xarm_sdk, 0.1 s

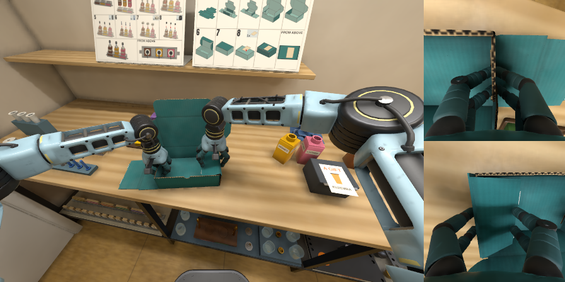R 483 -2 67, 0 6 -100, -5 100 6, 58, tips 19 -37 131, 19 37 132, -19 37 131, -19 -37 131. L 471 203 16, 1 0 -100, -6 100 0, 0, tips 19 5 129, 19 -7 129, -19 -3 130, -19 8 130. Base. Head 0 43. Camera 131 -1 498, 73 0 -68, 0 -100 0
right.set_servo_cartesian([483.2, -2.2, 66.8, 176.8, 0.1, -177.2])
right.set_gripper_position(440)
right.move_thumb(18.7, -37.3, 131.3)
right.move_index(18.6, 36.7, 131.6)
right.move_middle(-18.6, 36.7, 130.8)
right.move_ring(-18.6, -37.4, 130.7)
left.set_servo_cartesian([470.6, 203.2, 16.3, 180.0, 0.6, -176.7])
left.set_gripper_position(0)
left.move_thumb(18.9, 5.2, 129.4)
left.move_index(18.6, -6.5, 129.4)
left.move_middle(-18.6, -3.4, 129.7)
left.move_ring(-18.6, 8.5, 129.7)
base.move(0.0, 0.0, 0.0)
head.move(-0.1, 43.0)

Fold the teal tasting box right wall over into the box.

right.set_servo_cartesian([485.1, -1.4, 62.9, 178.7, 2.0, -177.1])
right.set_gripper_position(399)
right.move_thumb(18.1, -36.4, 131.9)
right.move_index(18.6, 31.7, 130.6)
right.move_middle(-18.6, 31.7, 130.8)
right.move_ring(-18.6, -36.4, 131.4)
left.set_servo_cartesian([471.1, 203.4, 1.0, 180.1, 0.4, -176.7])
left.move_thumb(18.8, -23.6, 108.5)
left.move_index(18.6, 33.9, 93.4)
left.move_middle(-18.6, 35.1, 94.1)
left.move_ring(-18.6, -32.2, 94.4)
base.move(0.0, 0.1, 0.0)
